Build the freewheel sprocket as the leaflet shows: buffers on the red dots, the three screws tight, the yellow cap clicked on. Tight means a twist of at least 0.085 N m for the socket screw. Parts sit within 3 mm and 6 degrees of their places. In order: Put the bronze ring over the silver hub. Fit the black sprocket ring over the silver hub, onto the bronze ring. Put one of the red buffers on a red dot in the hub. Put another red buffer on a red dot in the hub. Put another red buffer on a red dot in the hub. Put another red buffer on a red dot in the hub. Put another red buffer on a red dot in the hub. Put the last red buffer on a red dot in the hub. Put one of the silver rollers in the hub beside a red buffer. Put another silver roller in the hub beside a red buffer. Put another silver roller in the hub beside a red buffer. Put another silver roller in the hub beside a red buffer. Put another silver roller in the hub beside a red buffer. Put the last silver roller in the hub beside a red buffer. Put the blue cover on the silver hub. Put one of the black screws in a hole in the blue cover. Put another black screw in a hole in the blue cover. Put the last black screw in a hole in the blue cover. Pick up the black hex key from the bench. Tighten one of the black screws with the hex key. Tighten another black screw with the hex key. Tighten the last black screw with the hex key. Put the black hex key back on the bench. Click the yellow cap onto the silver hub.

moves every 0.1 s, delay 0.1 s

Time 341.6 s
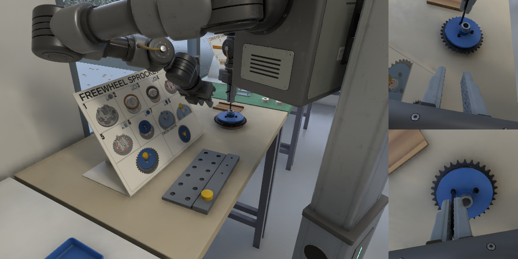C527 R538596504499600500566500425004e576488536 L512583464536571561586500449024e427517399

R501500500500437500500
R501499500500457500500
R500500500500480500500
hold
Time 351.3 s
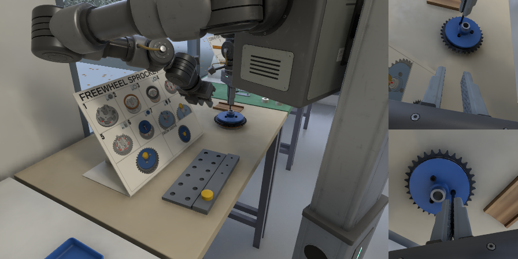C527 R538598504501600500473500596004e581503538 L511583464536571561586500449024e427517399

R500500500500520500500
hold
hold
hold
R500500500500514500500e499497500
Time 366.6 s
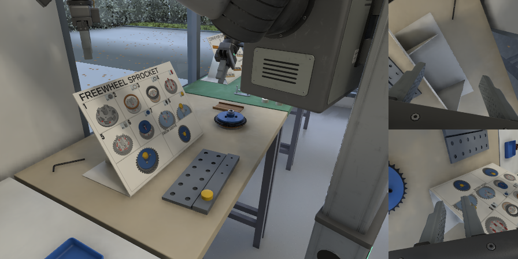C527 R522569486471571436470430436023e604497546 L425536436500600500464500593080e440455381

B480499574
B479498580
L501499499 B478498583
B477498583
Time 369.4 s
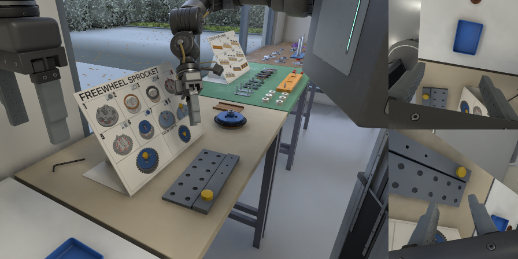C527 R502579410513585448518447417043e515496504 L452536323500600500415500553080e501455285

R511535457523500506500e459497408
R511534457523500506500
R510534458523500506500
R510533459523500505500
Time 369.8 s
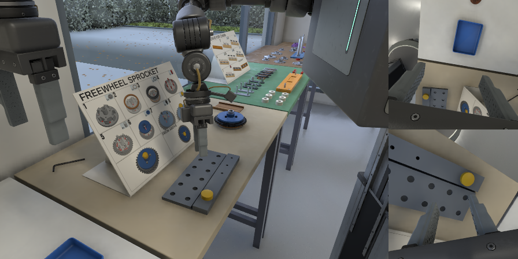C527 R506592394506597476521475405043e500496470 L452536323500600500415500553080e501455285

R508529467519500505500
R507525476515500504500
R504522487
R502519495503500501500
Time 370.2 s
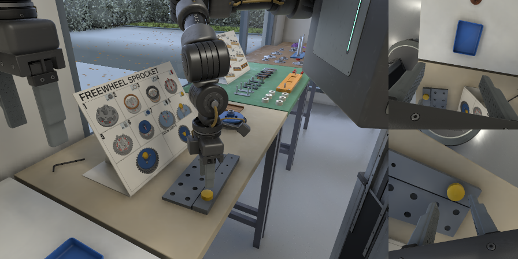C527 R509603382500600499521499402043e498501436 L452536322500600500415500553080e501455285

R500512500
R500505501
hold
hold
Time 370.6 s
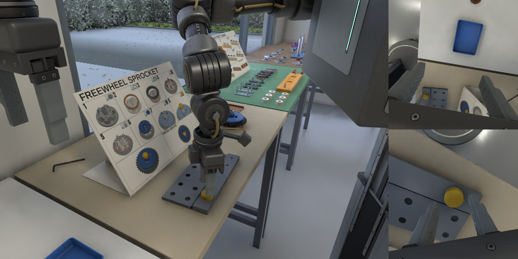C527 R509607381500600500521500402043e499504431 L452536323500600500415500553080e501455285

hold
hold
R499506500e500508502
R499513500e501519503
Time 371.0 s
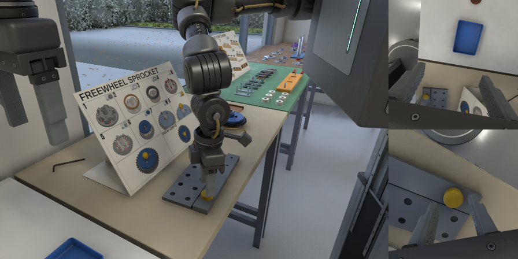C527 R509607381500600500521500402043e499505431 L452536322500600500415500553080e501455285

R500517500e502524502
R500514500e502516501
R500509500
hold
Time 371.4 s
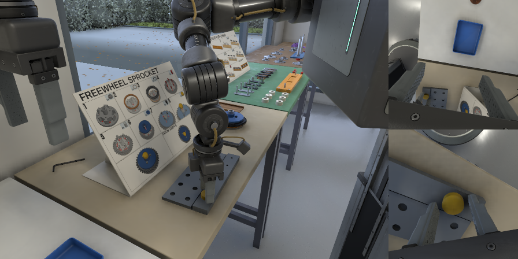C527 R509613381500600500521500402043e499511432 L452536322500600500415500553080e501455285

hold
R500500501500500500460
R500500501500500500460
R500500501500500500460
R500500500500500500462
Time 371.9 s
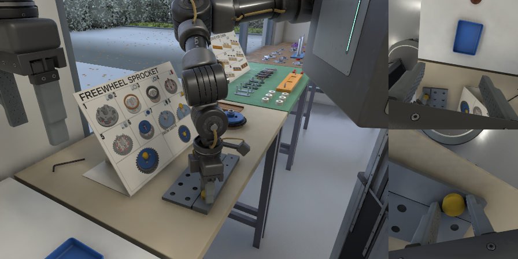C527 R509613381500600500521500402031e499512432 L452536322500600500415500553080e501455285

hold
hold
R501498500
R501488503
R502478509
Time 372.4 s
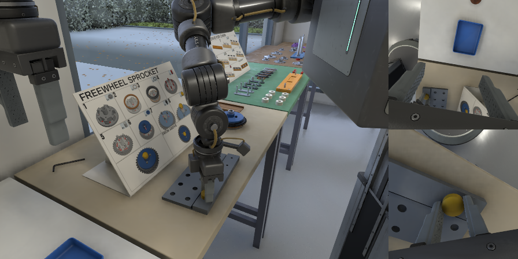C527 R509613381500600500521500402030e499512432 L452536322500600500415500553080e501455285

R507478526
R512484545
R515490558
R515492562
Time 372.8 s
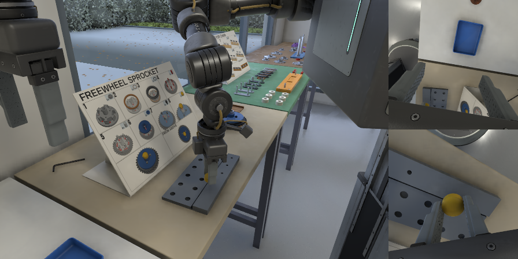C527 R512606393500600500521500402030e498506441 L452536322500600500415500553080e501455285

R516493562e503491554
R517493562e506490557
R517493561e510490557
R516493562
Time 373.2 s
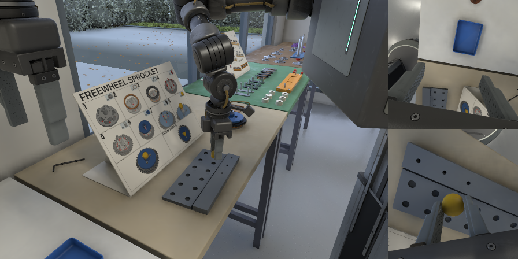C527 R518603416500600500521500402030e498503462 L452536322500600500415500553080e501455285

R516494563
R516493563
R516493562
R516493561e538492567
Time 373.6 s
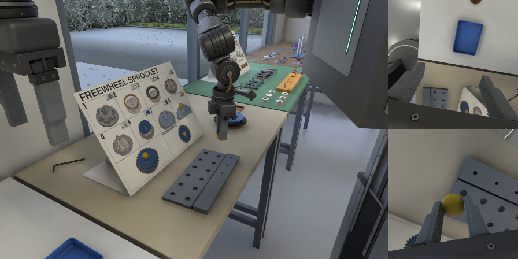C527 R524600440500600500521500402030e505500487 L452536323500600500415500553080e501455285

R516493561e548495569
R516493561e559500570
R516493562
R516493562
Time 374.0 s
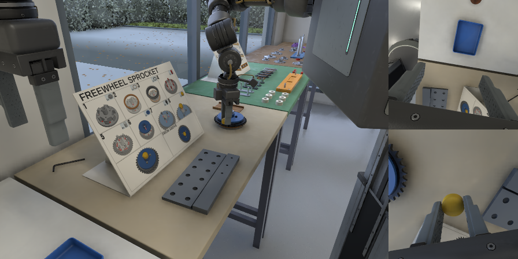C527 R529598460500600500521500402030e523499513 L452536322500600500415500553080e501455285

R516493562
R516493560
R515494556
R513498549
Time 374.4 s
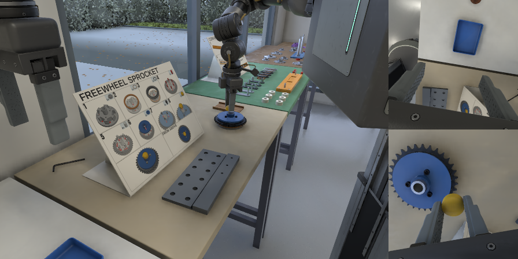C527 R535595487500600500521500402030e552498535 L452536323500600500415500553080e501455285

R509507534
R504514518
R501513506
hold
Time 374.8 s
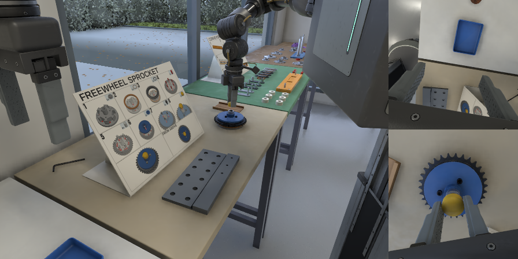C527 R538598498500600500521500402030e571499541 L453536323500600500415500553080e501455285

hold
hold
hold
hold
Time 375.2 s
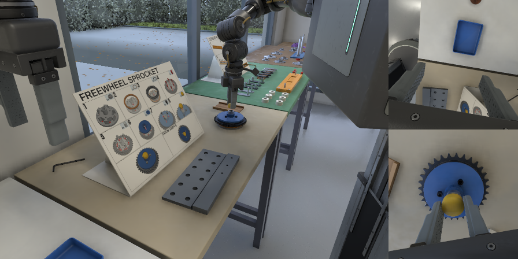C527 R538598498500600500521500402030e571500541 L452536322500600500415500553080e501455285

R499506500
R498512499
R499514499
R499510500
